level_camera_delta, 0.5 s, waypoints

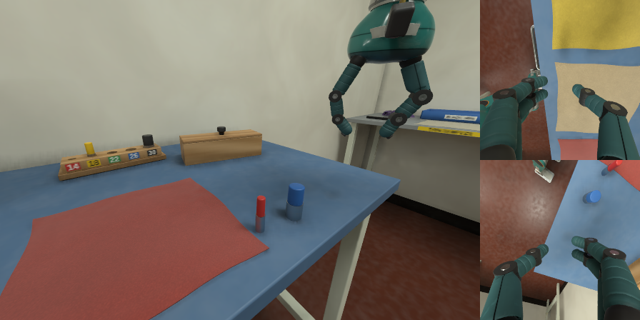R 193 49 287, -1 100 1, -89 -1 45, 36, tips 0 -27 146, 12 26 147, -12 26 147. L -408 83 -119, -2 100 -2, -52 0 85, 38, tips 0 28 146, 12 -27 147, -12 -27 146. Base. Head -31 20. Camera 1052, 0 34 94, 100 0 0

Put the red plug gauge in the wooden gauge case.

R437505484500434499501t500500500i500500500m500500500 L500500500500500500501t500501500i500501501m500500501 B500500500
